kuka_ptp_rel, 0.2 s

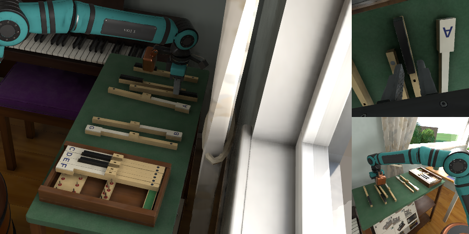R joints -7 28 76 0 75 -153, 920 108 40, 0 0 -100, -33 -94 0, 23. Camera 578 -1300 1137, 18 74 -65, 98 -17 9

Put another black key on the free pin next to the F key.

PTP_REL {A1 0.04, A2 0.03, A3 0.33, A4 0.00, A5 -0.37, A6 -0.04}
